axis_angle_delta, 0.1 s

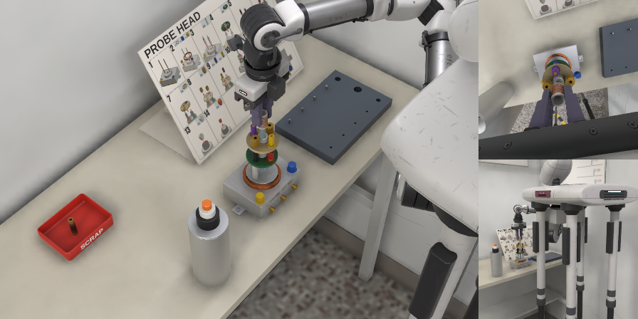R 603 43 231, 0 -1 -100, 11 -99 1, 20. Base. Camera -97 766 1258, 48 -45 -76, -70 -72 -1

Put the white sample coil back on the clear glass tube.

position: 0.0 0.0 -0.6; gripper: 1.5
